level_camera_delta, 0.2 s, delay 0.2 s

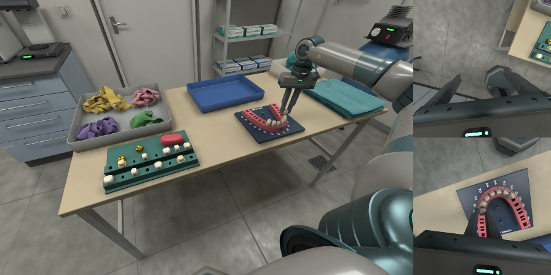R 360 436 634, 0 100 0, -100 0 9, 19. L -553 253 65, 0 100 0, 68 0 73, 128. Base. Head -28 44. Camera 517, 0 69 72, 100 0 0

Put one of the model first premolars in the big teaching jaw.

R500512500500500500482 L500500500500500500500 B500500500 E500500
